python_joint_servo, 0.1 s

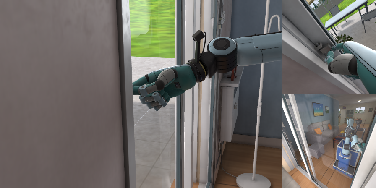R joints -11 -19 12 105 56 31 18, 771 254 1203, 17 90 -40, 96 -24 -14, 0, tips 39 93 113, 31 134 143, 6 48 76, -12 44 70, -26 45 65. Camera 505 997 1488, 33 -89 -31, -94 -34 -3
arm.servo_j([-0.195, -0.331, 0.211, 1.837, 0.982, 0.536, 0.310])
arm.gripper.move(0.000)
arm.move_thumb(0.039, 0.093, 0.113)
arm.move_index(0.031, 0.134, 0.143)
arm.move_middle(0.006, 0.048, 0.076)
arm.move_ring(-0.012, 0.044, 0.070)
arm.move_little(-0.026, 0.045, 0.065)

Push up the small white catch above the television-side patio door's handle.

arm.servo_j([-0.176, -0.396, 0.237, 1.897, 1.034, 0.531, 0.235])
arm.move_thumb(0.039, 0.092, 0.113)
arm.move_index(0.040, 0.129, 0.145)
arm.move_ring(-0.011, 0.044, 0.070)
